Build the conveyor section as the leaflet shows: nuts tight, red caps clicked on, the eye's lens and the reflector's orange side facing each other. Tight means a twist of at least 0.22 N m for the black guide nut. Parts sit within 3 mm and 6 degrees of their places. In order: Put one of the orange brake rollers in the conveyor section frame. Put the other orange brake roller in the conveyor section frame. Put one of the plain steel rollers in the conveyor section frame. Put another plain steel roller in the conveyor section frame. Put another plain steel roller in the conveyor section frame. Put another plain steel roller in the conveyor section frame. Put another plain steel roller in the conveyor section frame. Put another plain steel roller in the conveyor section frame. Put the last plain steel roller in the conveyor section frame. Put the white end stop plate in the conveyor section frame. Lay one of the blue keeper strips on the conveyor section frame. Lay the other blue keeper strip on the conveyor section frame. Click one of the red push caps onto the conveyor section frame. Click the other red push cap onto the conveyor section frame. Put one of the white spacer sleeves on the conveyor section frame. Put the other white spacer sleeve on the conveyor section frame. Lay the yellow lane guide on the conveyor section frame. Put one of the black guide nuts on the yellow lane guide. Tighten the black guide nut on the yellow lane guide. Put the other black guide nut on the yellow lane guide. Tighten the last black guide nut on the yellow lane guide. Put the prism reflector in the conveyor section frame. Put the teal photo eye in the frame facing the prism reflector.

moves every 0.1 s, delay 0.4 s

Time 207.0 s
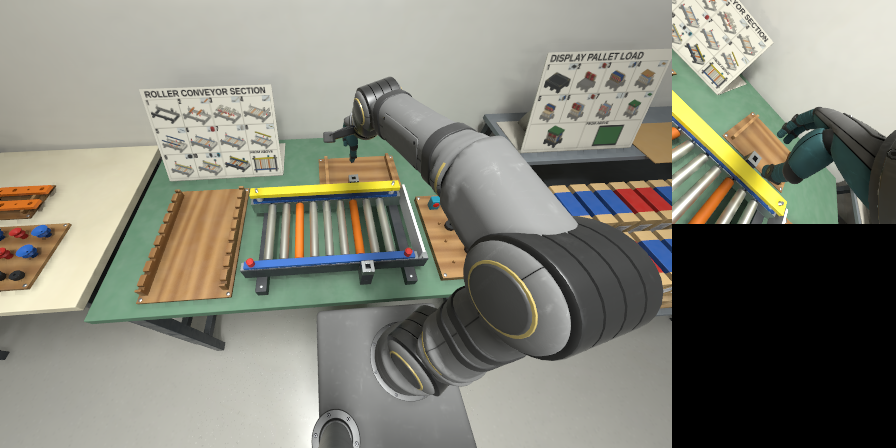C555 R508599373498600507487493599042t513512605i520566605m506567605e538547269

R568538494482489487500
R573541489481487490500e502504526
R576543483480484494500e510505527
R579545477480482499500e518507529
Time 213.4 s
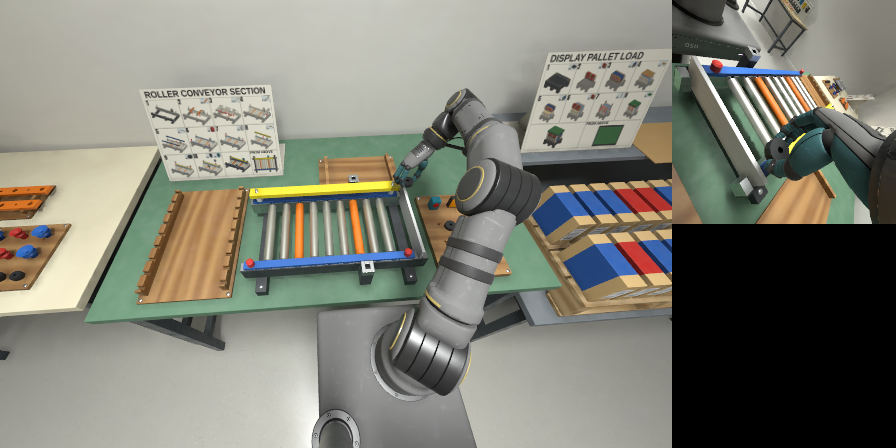C555 R548629378500600500410500457027t512520604i520559605m505559605e558572313

hold
hold
hold
R501505500
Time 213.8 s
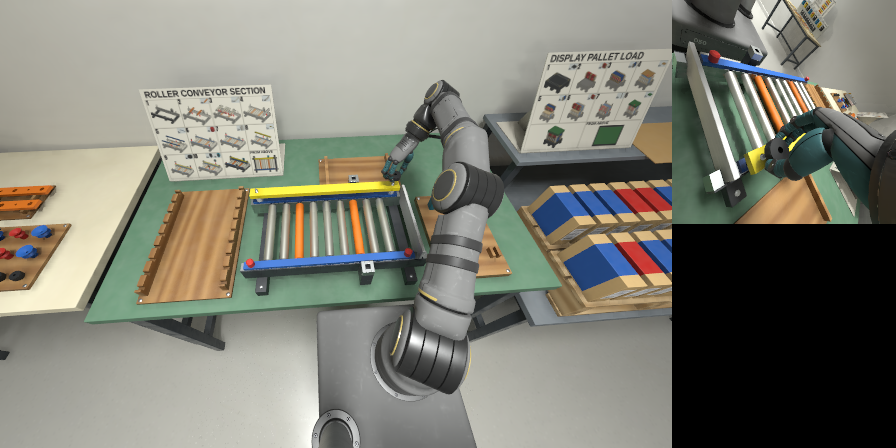C555 R542629382500600500416500446027t512520604i520559605m505559605e553581321

R501510499
R501512499
R500511500
R500508500
R500507500
Rt502516496
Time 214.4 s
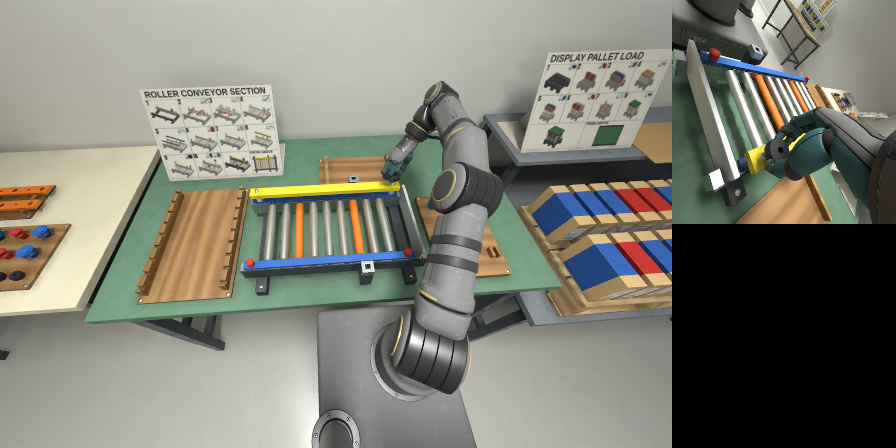C555 R542630382500600500416500446027t512520604i520559605m505559605e553581321

R500502500500499500500
R500501500
hold
hold
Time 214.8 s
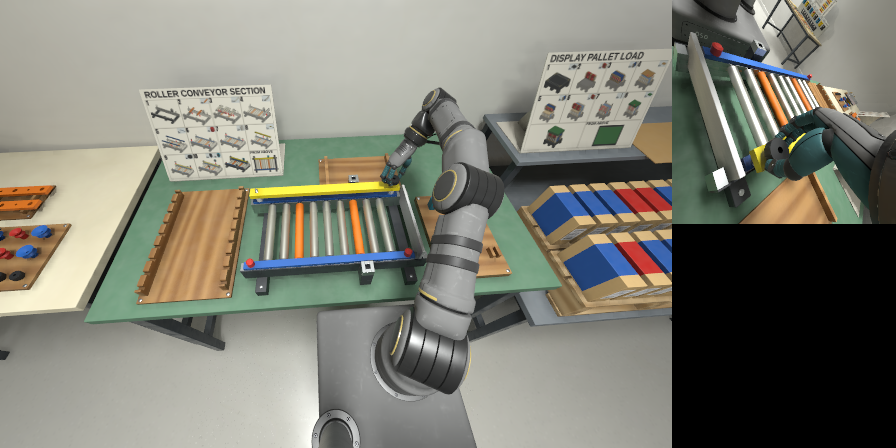C555 R542634382500600500416500446027t513519604i520559605m505559605e554581321

R500501500500517500500
R500501500500534500500
R500501500500554500500
R499501500499565500500
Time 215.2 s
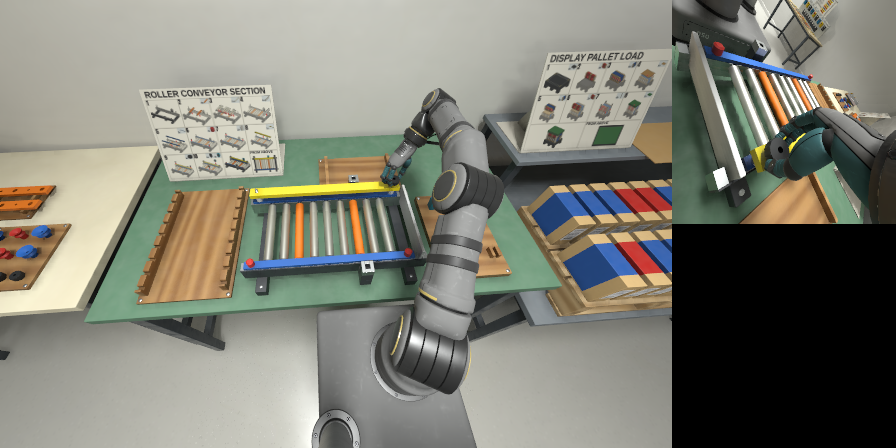C555 R542634382500600501416500446027t513519604i520558605m505559605e554581322

R499501500499571500500
R499501500499573500500
R500501500500573500500
R500502500500573500500
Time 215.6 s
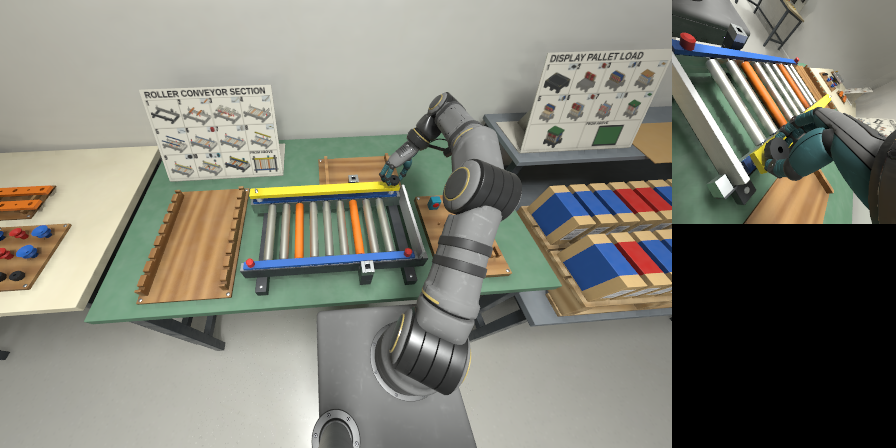C555 R541634382500600501404501473027t513519604i520558605m505558605e556574316

R500502500500570500500
R500502499500566500500
R500502499500559500500
R500502500500552500500t505517496
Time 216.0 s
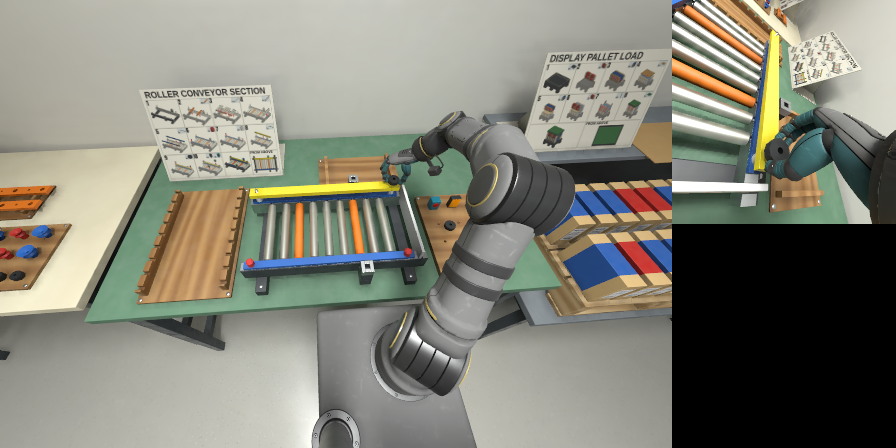C555 R541634383501600499410501543027t512518604i520557605m505558605e552559300

R499502500500546500500
R499502500500543500500
R498502500500544499500
R499502501500550499500
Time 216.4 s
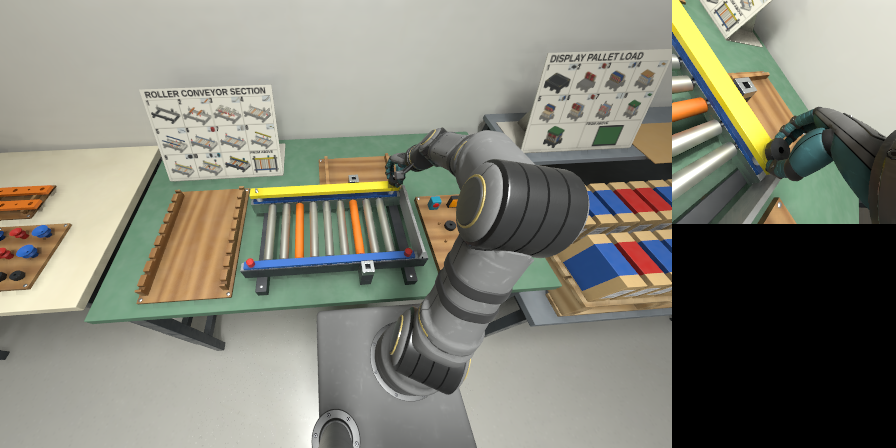C555 R542634382500600499467501595026t511519604i520558605m505559605e542551290

R499502501500557498500
R500502502499564498500
R500502502499569498500
R500502502499573498500
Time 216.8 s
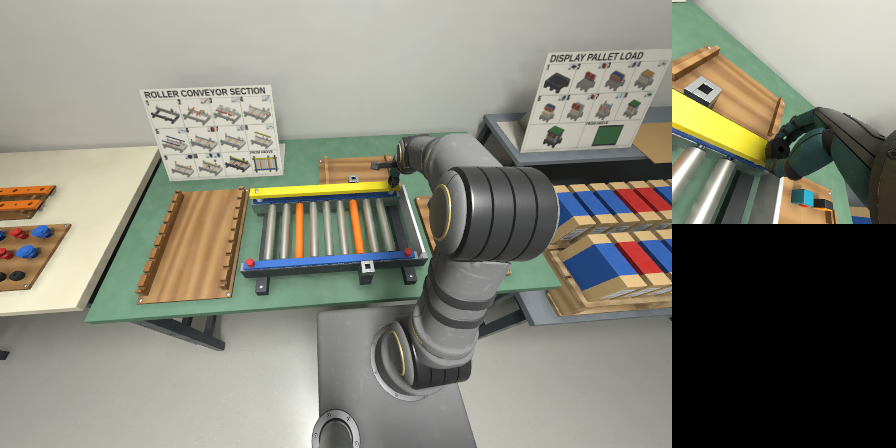C555 R542634382498600499527501596026t513520604i520559605m505559605e533550288

R500502501499574498500
R500502501499574498500
R500502501499573499500
R500502501499566499500
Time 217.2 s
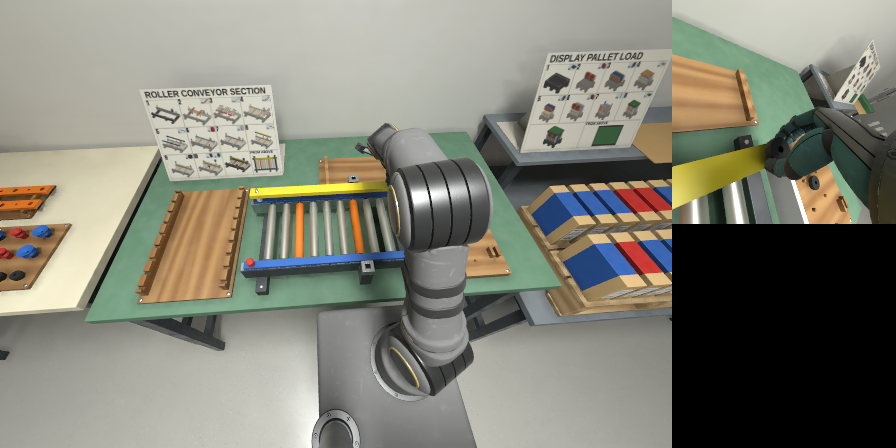C555 R542634383498600499576502565026t513520604i520559605m505559605e523554294

R500502501499556500500
R500502500498537500500
hold
R500502500499507500500
